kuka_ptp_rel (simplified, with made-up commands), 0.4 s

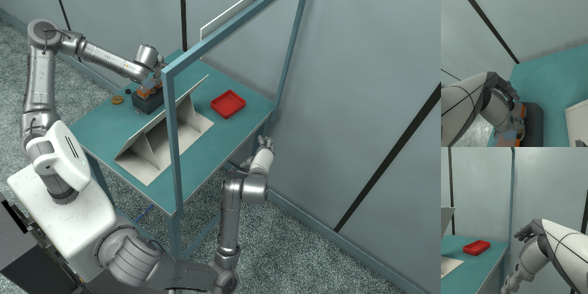R joints 27 24 -3 129 38 -74 41, 645 -167 164, 34 63 -70, 89 2 45, 104, tips 9 -10 133, 25 112 135, 7 113 135, -11 113 131. L joints 106 76 -115 115 65 -71 109, 669 389 135, 0 1 -100, -74 -68 0, 40, tips 14 -24 134, 26 -75 135, 7 -87 137, -11 -44 72. Torso joints 640. Base. Camera -19 -591 1220, 45 39 -80, 70 -71 5

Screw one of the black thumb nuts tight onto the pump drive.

R: PTP_REL {A1 0.06, A2 -0.06, A3 -0.12, A4 0.02, A5 -0.15, A6 -0.06, A7 0.06}
L: PTP_REL {A1 -1.54, A2 0.13, A3 0.52, A4 -5.00, A5 0.57, A6 2.46, A7 -4.43}
L: GRIP(35.4)
L: SET_index({index_x 0.1, index_y -3.9, index_z 1.2})
L: SET_middle({middle_x 0.1, middle_y 0.3, middle_z -0.6})
SET_base({forward 0.0, left -0.3, turn_left -0.05})
